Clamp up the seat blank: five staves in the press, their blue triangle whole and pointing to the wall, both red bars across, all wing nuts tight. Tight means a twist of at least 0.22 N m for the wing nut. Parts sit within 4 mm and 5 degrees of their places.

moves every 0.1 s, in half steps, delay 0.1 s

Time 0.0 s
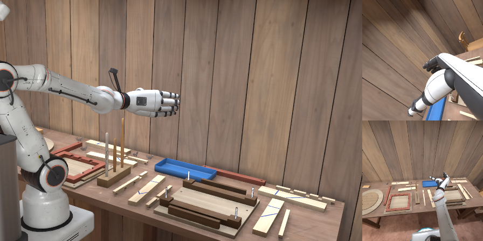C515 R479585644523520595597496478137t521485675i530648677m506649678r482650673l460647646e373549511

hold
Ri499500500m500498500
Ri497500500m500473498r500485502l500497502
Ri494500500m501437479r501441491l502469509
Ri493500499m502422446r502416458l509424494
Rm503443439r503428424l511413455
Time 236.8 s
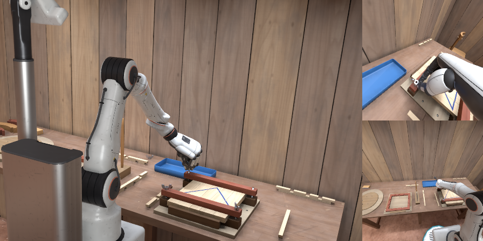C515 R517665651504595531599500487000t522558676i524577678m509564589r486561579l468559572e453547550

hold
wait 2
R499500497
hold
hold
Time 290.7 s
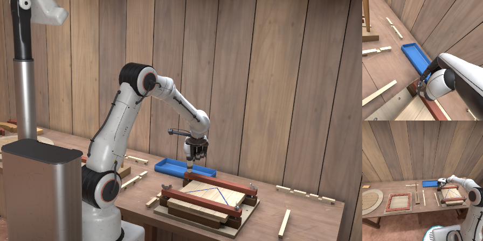C515 R518668656499600499508501600010t519544677i522588678m509562605r486557593l469555584e467551552

R503496497501536498500t504502500
R503496497499534497500t505502500i499498500
R503496497499530496500
R503496497501526496500
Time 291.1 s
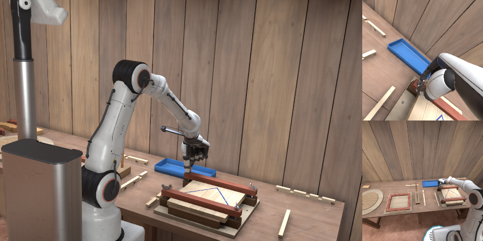C515 R518668656499600499536501593010t520545677i522589678m509562605r486557593l469555584e463549550

R503496497501526498500i499498499
R503496497498528499500t505503499
R503496497498528499500
R504496495499530497500
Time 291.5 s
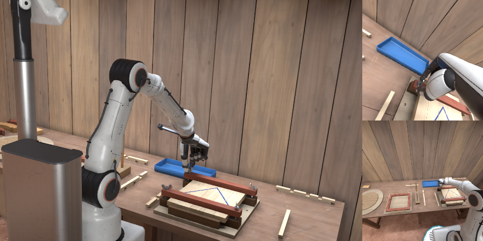C515 R518668656499600500555501583010t520544677i522588678m509562605r486557593l469555584e460548550

R504496495499530497500t506504499i499498499
R504496495501532498500
R504496495500536500500t506505499
R504496495498548499500t504504499
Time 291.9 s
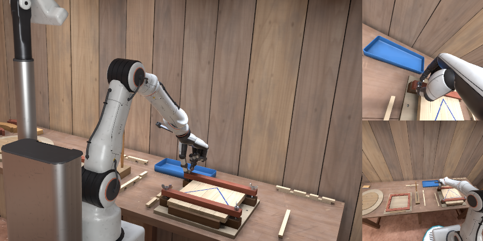C515 R518668656499600500570500572010t520544677i522588678m509562605r486557593l469555584e459548550

R503496497498558499500t502508498i500494498m500500498r499500498l501500498
R504496495499566497500t503513497i501489497m500499495r500500496l501501496
R504496493497566497500t505517496i502486496r500500496
R504496493496568499500t506518496i501485496m500500495r500500496l501501496
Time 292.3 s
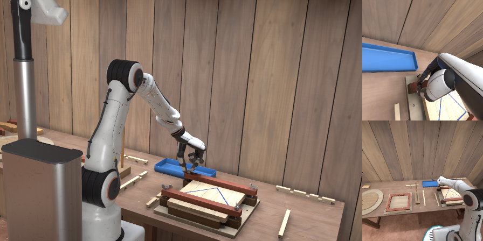C515 R518668656499600501592500540010t516543676i523587678m509562603r486557592l470556583e457550555

R502496492498566499500i501487496m500500495r500500496l501501497
R500496492498566499500t509512497i500490497r500500496l501501497
R499498491496562501500t510509499i499494498m500500496r500501496l500501497
R499498491496540501500t511506500i499496499m500500496r500501496l500501497
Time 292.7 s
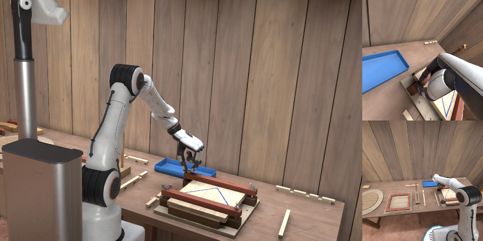C515 R519668657500600502600500493005t511547675i524584677m509562597r486557586l470557578e457555565

R497498491t512504500i498498499m500500496l500501497
Rt513503500i498499499m500501497r499502498
Ri498500500m500501501r499502501l500500501
R497498489497504501500t513502501i498501500m500500504r499501503l500499503
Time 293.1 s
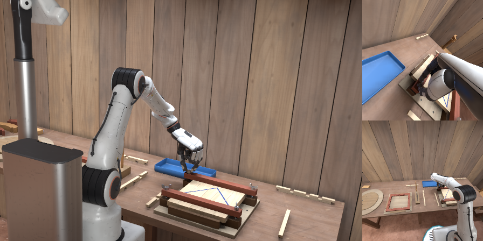C515 R519668657500600501598500478006t509546675i525584678m509562593r486558583l470558575e458558569

R497498489497494501500t513501501m500499506r500499504l500498504
R497498489497484501500m500499505r500499504l501498504
R497498491499476502500i497501500m500500504r500499504l501499503
R497496491499472502500t510501501m500500503l501500503
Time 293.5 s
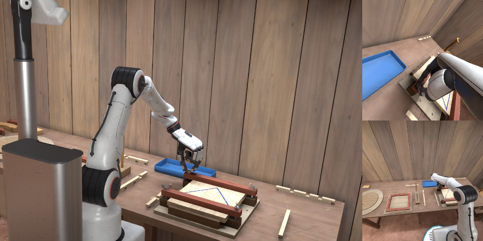C515 R519668656500600500599500487006t511546676i524585678m509562598r486558587l469556579e457557567

R497490491500468500500i498501500m500500503r500500503
R497480491500472500500l500500502
R499466491500486500500
R497460489499502502500t503503500i499497500m499500501
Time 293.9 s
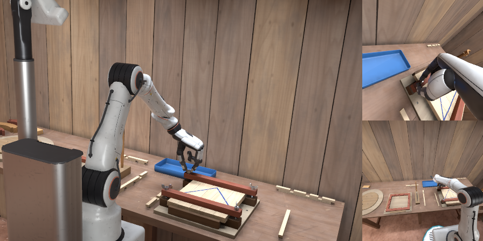C515 R518666656500600500599500511009t518545677i523588678m509562602r486558590l470556582e456553561

R489474482499518502500t501499500i500501500m499500503r500500503l500500502
R484486472500530500500
R483494467498534499500t500498500m500500503r500499502
R484496466497536501500r500499501l501499501
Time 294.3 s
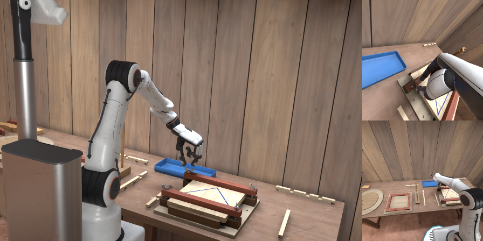C515 R517660652500600501600500500007t521546677i522587678m509562604r486558593l469556584e455551558

R483498467497536501500
R484496470497536501500
R486496471499538502500
R487496469499538502500
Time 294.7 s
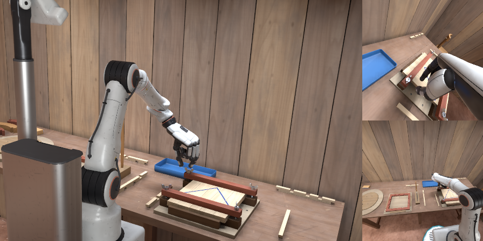C515 R513659646501600501596500473008t521545677i522588678m509561606r486557594l470555585e454551559

R486496471497536501500
R484496472497536501500
R484498472497536501500
R486496472497536501500
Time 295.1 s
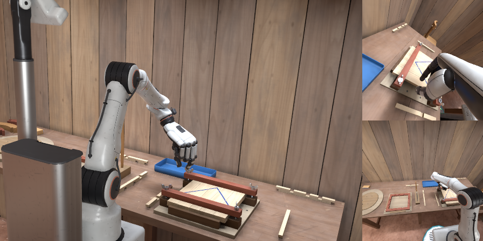C515 R510658640501600501585500447008t521545677i522588678m509561606r486557594l470555585e454552561

R485496474497536503500
R486496472499536504500
R486496472499538502500
R487496473497536501500
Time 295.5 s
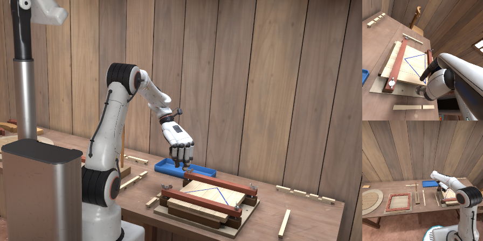C515 R507657634500600501567500426008t521545677i522588678m509561606r486557594l470555585e455554563

R487496473497536501500
R487496473499536502500
R487496473499536502500
R487494473499536502500
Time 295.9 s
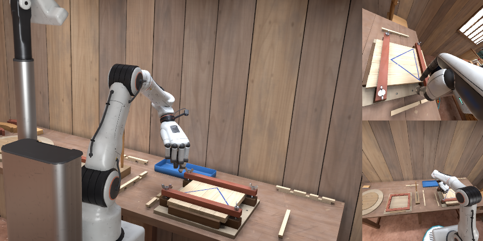C515 R505656629501600500544500410008t521545677i522588678m509561606r486557594l470555585e457555564

R487494473499538502500
R488496471499536502500
R488498471499534502500
R486498471499536502500
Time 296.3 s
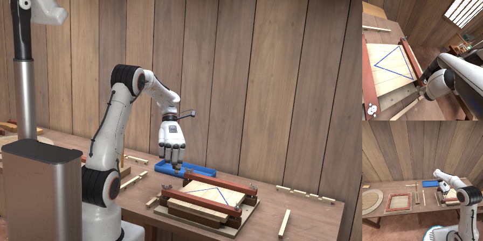C515 R502655623500600501518501402008t521545677i522588678m509561606r486557594l470555585e458555564

R486498471499536502500
R484500470499536502500
R485502468500536500500
R487504469500536500500
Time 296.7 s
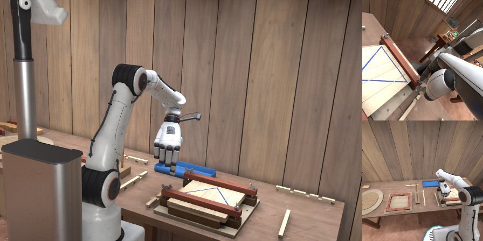C515 R498655616500600501486501401008t521545677i522588678m509561606r486557594l470555585e460553561

R487506469499536502500
R487512469499532502500
R487526475499520502500
R491534482499508502500
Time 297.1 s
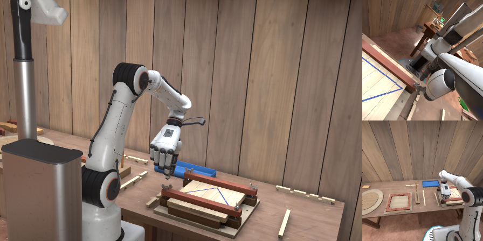C515 R496657611501600500464501407008t521545677i522588678m509561606r486557594l470555585e461552558

R495522490
hold
R501498498
hold
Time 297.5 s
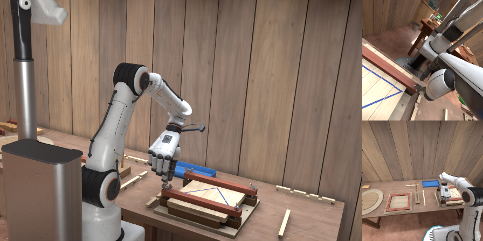C515 R494662609500600500461500408008t521545677i522588678m509561606r486557594l470555585e462553558

hold
R499500497
R496508499
R495518503
R497522501
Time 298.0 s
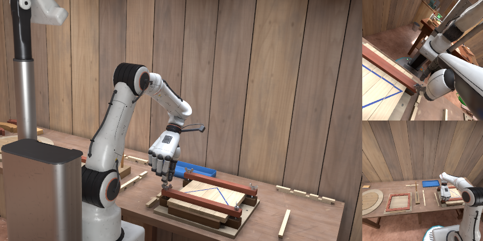C515 R494663609500600500461500408008t521545677i522588678m509561606r486557594l470555585e462553559

R498520499501502498500
R499514497501510498500
R499506497502518501500
R501500498502526501500
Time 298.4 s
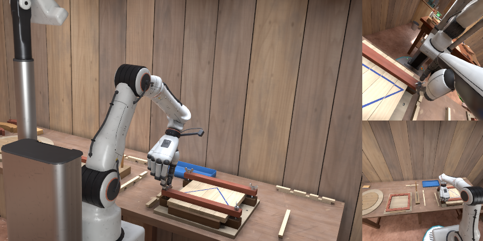C515 R494668609501600500458500409008t521545677i522588678m509561606r486557594l470555585e463554561

R501498498500534500500
R499498496500534500500
R499498496502534501500
R501498498502534501500
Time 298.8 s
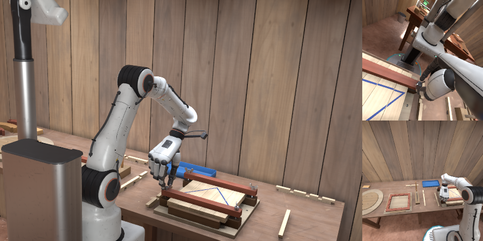C515 R494668609501600499438500421008t521545677i522588678m509561606r486557594l470555585e466555560

R501498498501534503500
R501498498503534503500
R501496496505532504500
R502496494511530505500i499499500
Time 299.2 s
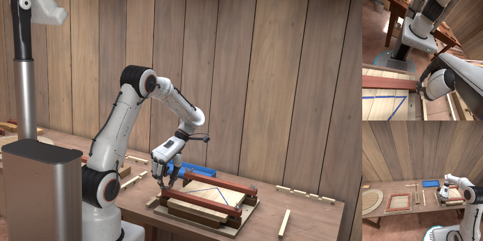C515 R494668609500600500418500443009t520545677i523588678m509562606r486557594l470555585e469554557

R502498494519530508500
R500498494522528509500t504501500
R500498494522526509500t507502500
R499498496522528509500t509503500i498498500
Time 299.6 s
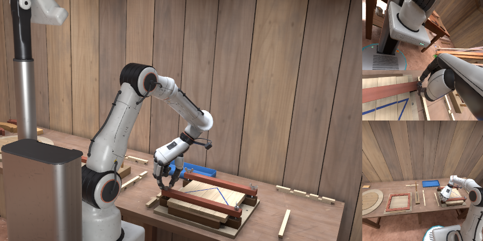C515 R494668609496599511409501459011t515543677i523589678m509562606r486557594l470555585e469551551

R499498497521528507500t512504500
R499498502513518504500t514505500
R499498504506508502500t516506500i497498499
Rt518507499
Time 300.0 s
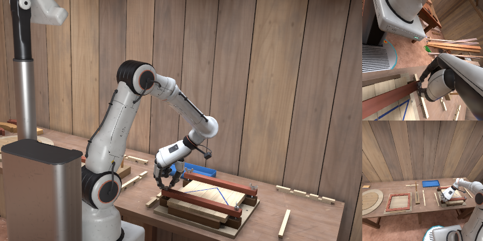C515 R494668608494597525403500474012t513542677i523588679m509562606r486557594l470555585e468549544

Rt519508499
Rt520508499i497498499
Rt520509499
Rt521509498
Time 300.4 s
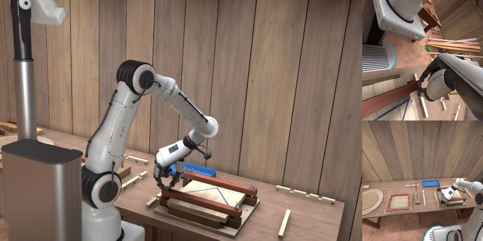C515 R494668608494597525403501474012t516542677i522588678m509562606r486557594l470555585e468549544

Rt521510498i497497499
R499498504497500501500t522505498i496503499
R499496504492492500500t521498497i495509498
R498496506485486495500t522490498i495517498
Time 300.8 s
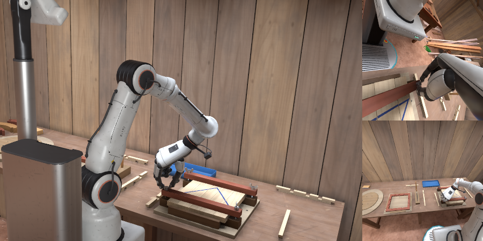C515 R494668609494597524404501473011t518543677i522589678m509562606r486557594l470555585e468549545

R496496505481480494500t520483498i495525498
R496498505479476493500t499478500i497525499
R498498506480474492500t486478502i500517501
R499492504481474492500t483485502i502509502
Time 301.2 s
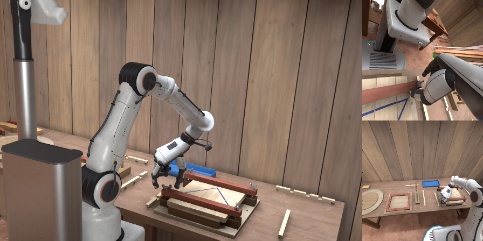C515 R494668609496599511409501458041t539526675i519614676m509562606r486557594l470555585e469551551

R499480502485474493500t487492501i503502502
R500466500491482495500
R499450497497492497500i501499500
R497436491505498497500
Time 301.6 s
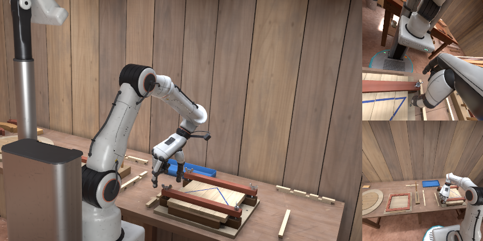C515 R494664609500600500418500442060t522511677i521622678m509562606r486557594l470555585e467553556

R491426482515500492500
R484422476523500486500
R481424473528500484500
R482428471531500482500
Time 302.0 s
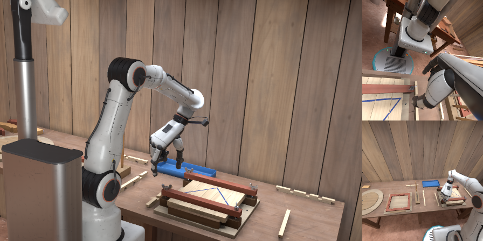C515 R492646606508599514420515442060t521510677i521622678m509562606r486557594l470555585e454544537

R482430469528500484500
R484432470528500486500
R487438473523500488500
R491456482515500492500
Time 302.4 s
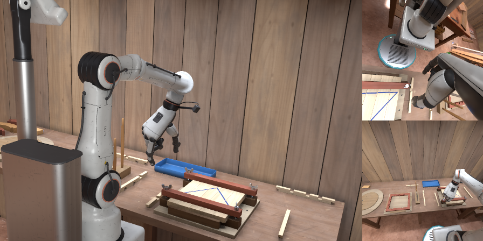C515 R489631601520591536423538448060t521510677i521622678m509562606r486557594l470555585e439542514

R496482492
hold
hold
hold
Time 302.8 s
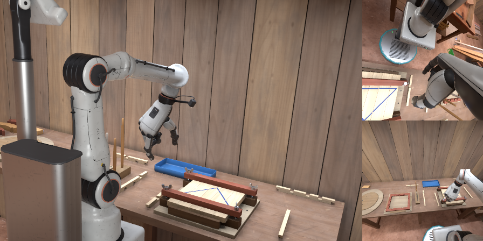C515 R488627600522589540424542450060t521510677i521622678m509561606r486557594l470555585e437542512

hold
hold
R502500501
hold
hold
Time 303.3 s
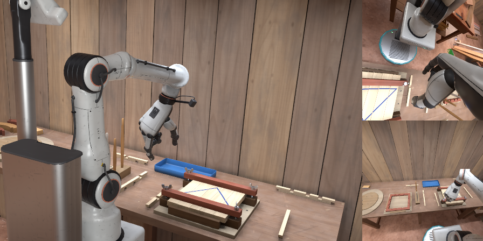C515 R489627600522589540424541450060t521510677i521622678m509562606r486557594l470555585e438542512

hold
hold
hold
hold
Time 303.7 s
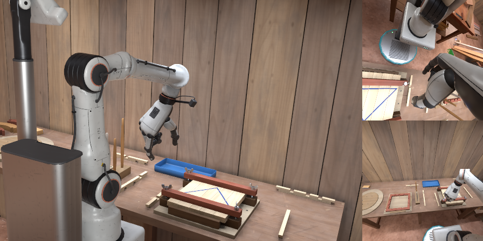C515 R489627600522589540424541450060t521510677i521622678m509562606r486557594l470555585e438542512

hold
hold
hold
hold
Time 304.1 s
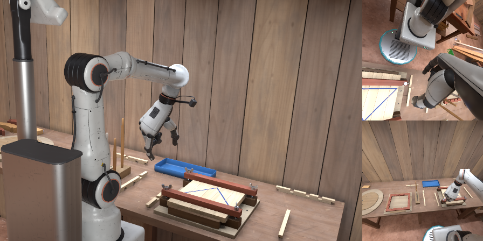C515 R489627600522589540424541450060t521510677i521622678m509562606r486557594l470555585e438542512

done
